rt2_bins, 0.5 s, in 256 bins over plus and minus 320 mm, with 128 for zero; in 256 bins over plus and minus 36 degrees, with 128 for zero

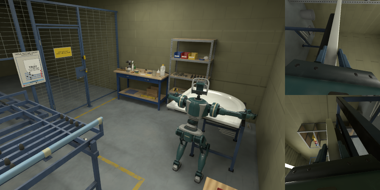R 649 -501 66, 85 52 -9, 2 -21 -98, 36. L 651 500 55, 85 -52 -10, -1 -21 98, 36. Base. Camera -1908 -586 1141, 74 56 -37, 61 -79 0

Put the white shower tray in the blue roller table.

0 128 128 128 128 128 128 254 128 128 128 128 128 128 255 127 97 147
